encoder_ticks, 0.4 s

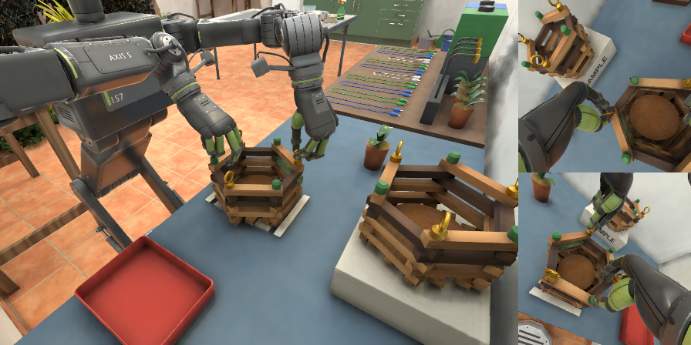R joints 106 24 -96 124 66 -88 101, 409 -24 148, -1 0 -100, 100 1 -1, 33, tips 15 23 124, 24 71 126, 6 72 125, -10 40 66, -21 39 60. L joints 96 23 -86 78 84 -84 36, 546 73 152, -33 10 -94, -89 31 34, 2, tips 15 -40 124, 23 -53 125, 7 -60 125, -10 -41 58, -21 -40 52. Torso joints 392. Base. Camera 758 -377 482, -46 64 -62, 83 56 -3
3252,2321,954,3459,2798,1042,3195,33,15,23,124,24,71,126,6,72,125,-10,40,66,-21,39,60,3138,2313,1075,2933,3009,1097,2456,2,15,-40,124,23,-53,125,7,-60,125,-10,-41,58,-21,-40,52,392,0,0,2048

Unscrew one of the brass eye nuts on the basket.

3246,2318,944,3463,2784,1042,3204,36,16,20,125,24,71,126,6,72,125,-10,40,66,-21,39,60,3167,2278,1031,2938,2960,960,3094,0,17,-55,118,21,-45,122,6,-53,122,-10,-43,56,-21,-41,51,392,0,0,2048
